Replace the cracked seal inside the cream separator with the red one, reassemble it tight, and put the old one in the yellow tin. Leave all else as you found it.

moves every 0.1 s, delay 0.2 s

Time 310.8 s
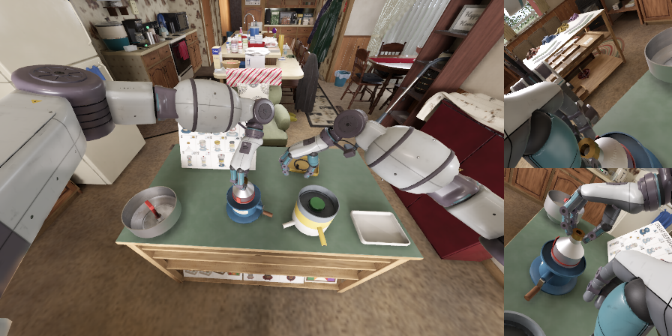C545 R547625367500600500404500526056t521520653i530596655m506596654e646593281 L494626358500600499534501594027t522467653i531419654m505420654e414541333 E500545

Li500499500
Lt500499500i500499500m500499500
Lt500501500i500498500m500497500
Lt500505500i500493500m500493500
Lt499509499i499490500m501490500
Lt499512499i499488500m501489500
Li499491501m501491500
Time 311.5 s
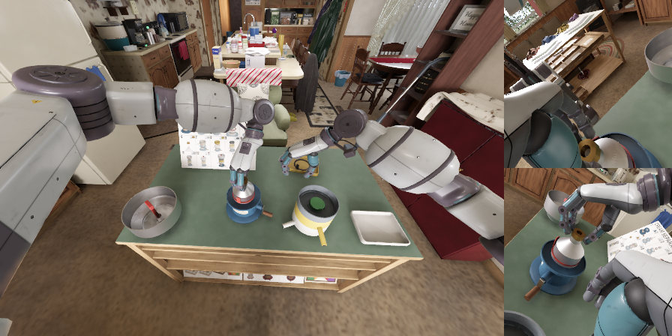C545 R547625367500600500404500526056t521520653i530596655m506596654e646593281 L493626358500600499534501594041t522473653i531412654m505412655e414542333 E500545

Lt500504500i499496500
Lm500498500
hold
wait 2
L500500501500494500500
L500500502500488500500
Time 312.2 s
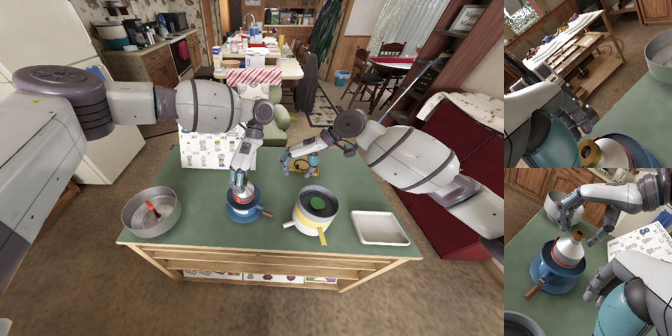C545 R547625367500600500404500526056t521520653i530596655m506596654e646593281 L493626358500600499534501594057t521481653i530404654m506404655e414541333 E500545

L499500501500482500500
L499500500501477500500e483502495
L499501499500468499500e475501491
L500500499500459499500e467502487
L499499500500454499500e460502483
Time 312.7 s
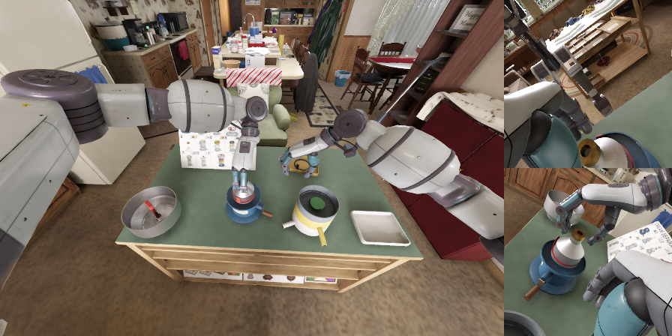C545 R547625366500600500404500526056t521520653i530596655m506596654e646593281 L493626358499600500507500600057t521481653i530404654m506404655e410542332 E500545

L499500499500453499500e457502480
L499500499500452499500e456500478
L501499499500452499500e456495475
L501500498500452498500e459493475
L501499499501453498500e462487474
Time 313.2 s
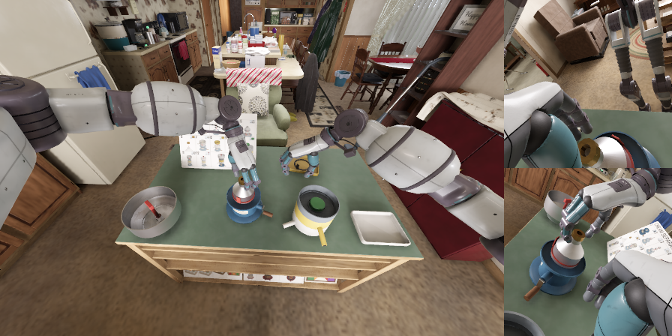C545 R547625366500600500404500526056t521520653i530596655m506596654e646593281 L494626358498600500428499569056t521481653i530404654m506404655e389542322 E500545

L500498499501455498500e468481476
L501498499501457498500e476473479
L501499499501463498500e486470485
L501499500501469499500e495466490
L501502500501474499500e503463495
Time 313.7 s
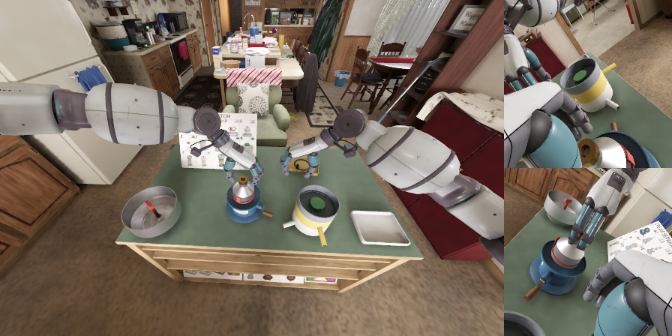C545 R547625367500600500404500526056t521520653i530596655m506596654e646593281 L494626358499600500400499501056t521481653i530404654m506404655e376531312 E500545

L501501500501475499500e511458498
L500501499500477500500e511466499
L500498499500479500500e504482498
Re499501501 L501499499500481500500e494505497
L500500499501481500500e486524496
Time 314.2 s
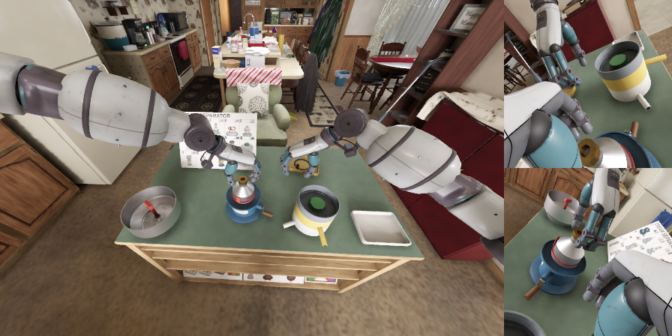C545 R547624366500600500403500526056t521520653i530596655m506596654e646593281 L494625357500600499409500459056t521481653i530404654m506404655e379514310 E500545

L500500501501478500500e481539495
L500501501501471500500e485543498
L500502502500464500500e495537503
L502501501501459500500e507528510
L502498501501456501500e518519517
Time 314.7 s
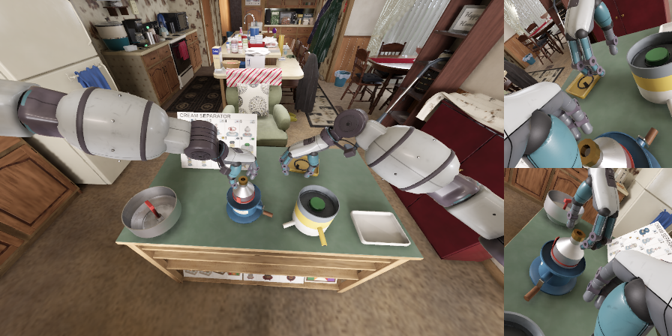C545 R547625366500600500403500526056t521520653i530596655m506596654e646593281 L495626357500600499435499424056t521481653i530404654m506404655e373530310 E500545

L502501500501454501500e529515524
L500502500500453501500e536512527
L500499502501452501500e542508528
L500502500500452502500e546509529
L500502500500453502500e550503528
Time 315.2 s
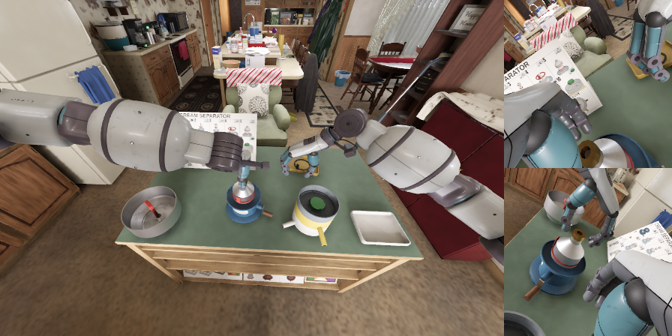C545 R547625367500600500404500526056t521520653i530596655m506596654e646593281 L495626359502600500509500400057t521481653i530404654m506404655e385538320 E500545

L500501500499454502500e548504525
L500500500499460503500e539507519
L500500500499469503500e531504514
L499500499499482502500e521496508
hold
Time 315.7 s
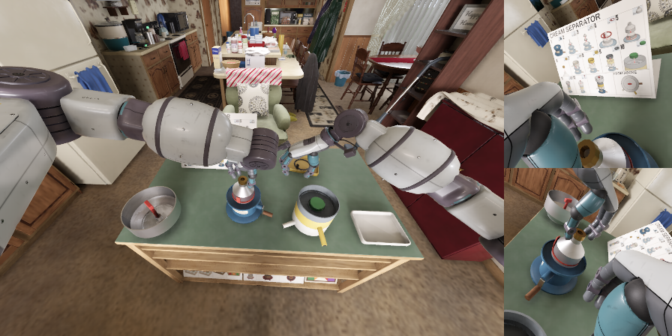C545 R547625367500600500404500526056t521520653i530596655m506596654e645593281 L494625359501600501572500431057t521481653i530404654m506404655e404541330 E500545

hold
L500500500499500501500
L500501500
Lt500497500i500502500m500503500
Lt500495500i500504500m500505500
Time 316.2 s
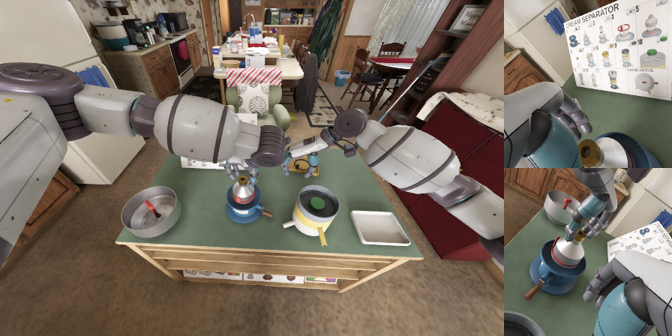C545 R547625366500600500404500526056t521520653i530596655m506596654e646593281 L494626359500600500577500436057t521481653i530404654m506404655e407540331 E500545

Li500505500m500505500
Lt500496500i500504500m500505500
Lt500496500i500504500m500505500
Li500504500m500505500
Lt500497500i500504500m500505500
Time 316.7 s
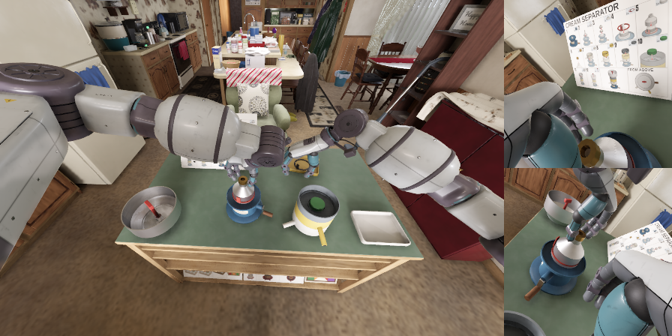C545 R547625366500600500404500526056t521520653i530596655m506596654e646593281 L494626359500600500577500436044t522475653i530410654m506411655e407540331 E500545

Lt500497500i500504500m500505500
Lt500497500i500504500m500505500
Lt500497500i500504500m500505500
Lt500496500i500504500m500505500
Li500504500m500505500
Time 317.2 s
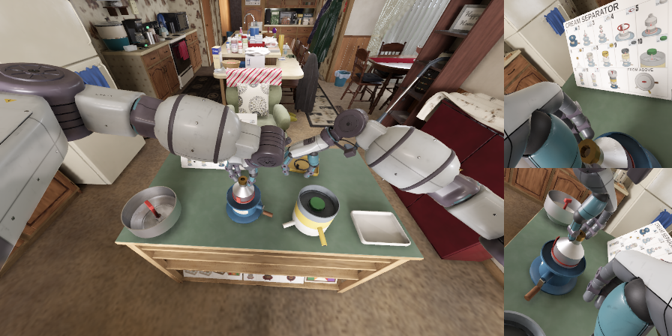C545 R547625366500600500404500526056t521520653i530596655m506596654e646593281 L494626359500600500577500436033t522471653i530416654m506418655e407540331 E500545

Lt499501500i500504500m500500499
Lt500496500i500501500m500502499
Lt501482496i500509497m501506497
Lt503469491i500517494m501511496
Lt503470490i500518494m501511496
Lt502475493i499515496
L500500500500503500500
L501499501500507500500
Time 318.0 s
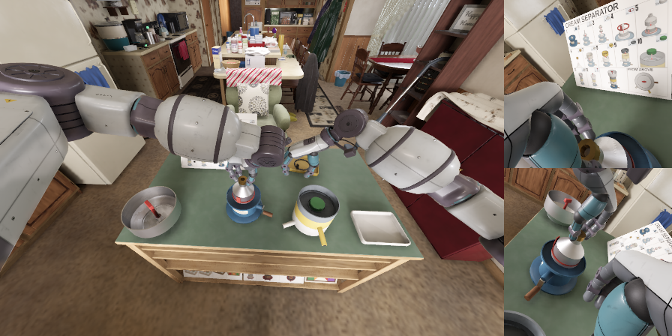C545 R547625366500600500404500526056t521520653i530596655m506596654e646593281 L494626359500600500577500436027t522467653i531420654m506420654e407540331 E500545

L501500500500512500500
L501500500500516500500
L500500500500519500500e485491493
L500500500500520499500e483490492
L500500499500520499500e482491491
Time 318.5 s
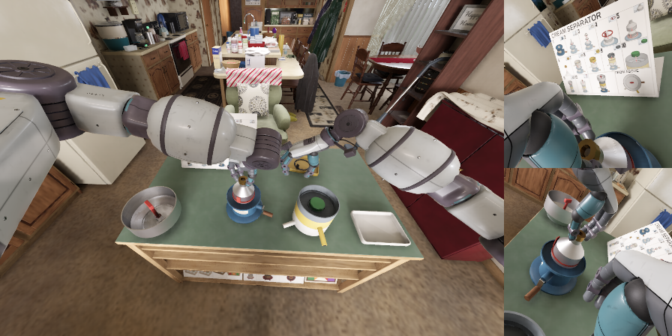C545 R547625366500600500404500526056t521520653i530596655m506596654e646593281 L495626359499600500561500421027t523468653i530420654m506421654e403538329 E500545

L500500499500520499500i500515495m500510497e481495491
L500500500500520499500t501472491i500517494m500511496e482495490
L501501500500519499500e482496490
L500500499500519499500
L500500499500519499500
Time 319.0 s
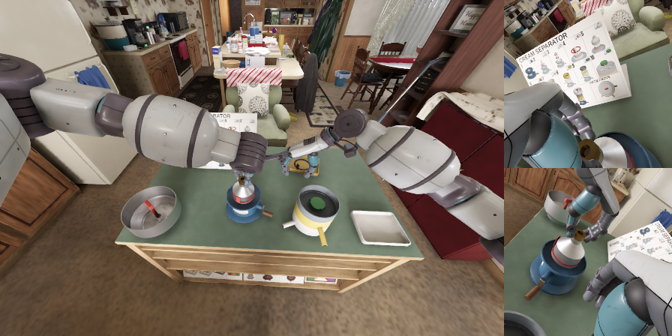C545 R547625367500600500404500526056t521520653i530596655m506596654e646593281 L495626359499600500530500405026t523468653i530421654m505421654e394534325 E500545

L500500499500520499500t500474492i499515495
L500500499500520500500e482496489
L500500499500519500500t501472491i499516495e483495489
L500500500500519499500t500474492i499515495e483495489
Re501499500 L501500500500519499500t501470491i499517495m501512496e482497488
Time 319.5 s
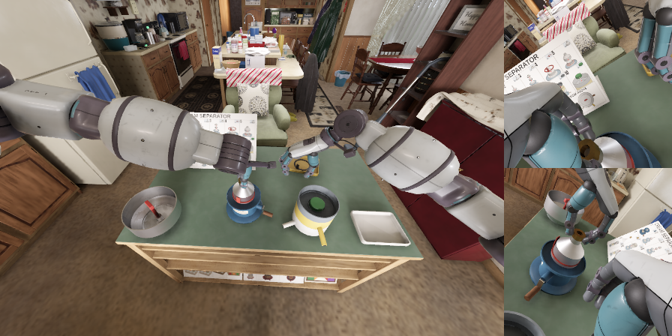C545 R547625366500600500403500526056t521520653i530596655m506596654e646593281 L495626358499600500497500400026t523467653i530420654m505421654e386533320 E500545

L500500499500520499500t500474492i499515495m501510496e483497488
L500499499500520499500t501471491i499517495m501512496
L500500500499519499500t500474492i499515495m501511496
L500499500499519499500t501471490i500518494m502512495
L500500500500519499500t500476492i500515495m502510496e489493490
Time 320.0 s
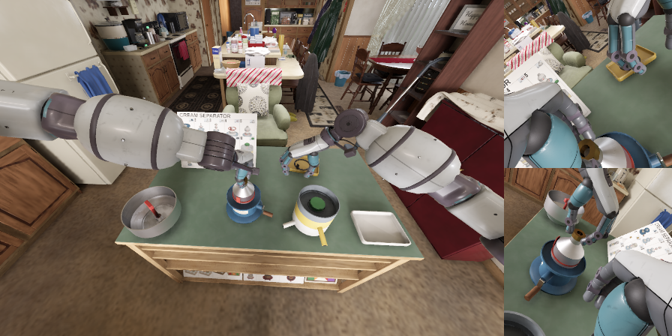C545 R547625366500600500404500526056t521520653i530596655m506596654e646593281 L495626358499600501464500407026t523467653i530420654m505421655e378530314 E500545

L499500500500520499500t500476493i500514495
L500500499500520500500
L500500499499519500500t500474492i499515495
L500500500499519500500t500473492m500511496
L500500500499519500500t501474492e502482498
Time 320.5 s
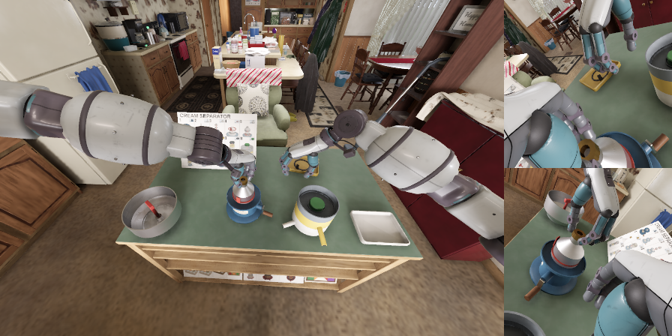C545 R547625367500600500404500526056t521520653i530596655m506596654e646593281 L495626358499600501435500424027t522468653i531421654m506420655e375527311 E500545

L500500500500520500500e503485499
L500500501500519499500e501493499
L500501501499519499500t501472491e497502499
L500500501499519500500t501468489i499518494m502512495e497509500
L500500500499520500500t502465488i499520493m502513495e498511501
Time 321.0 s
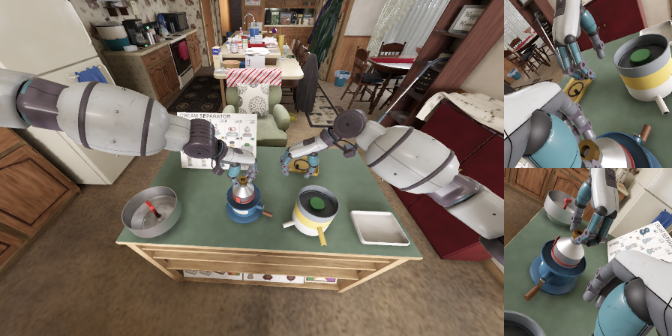C545 R547625367500600500404500526056t521520653i530596655m506596654e646593281 L495626358500600501413501450026t522468653i530421654m505421655e375522310 E500545

L500500500499520500500
L500500500499520500500
L500500500500519500500
L499501500500519500500
L499501500499520500500e502521505
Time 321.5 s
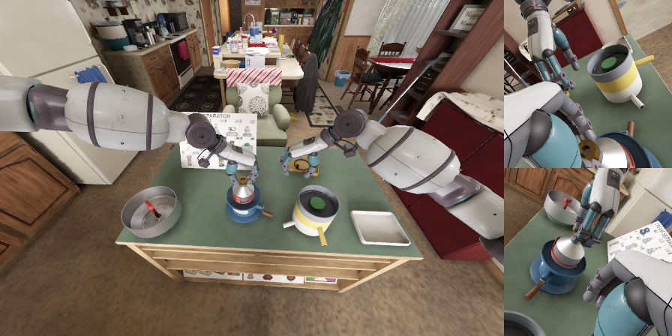C545 R547625367500600500404500526056t521520653i530596655m506596654e646593281 L494626358500600501402500482026t522468653i530421654m506421655e373529310 E500545

L500501500499520500500
L500501500499520500500
L500501499499520500500
L500501500499520500500e510513509
L500500500499520501500
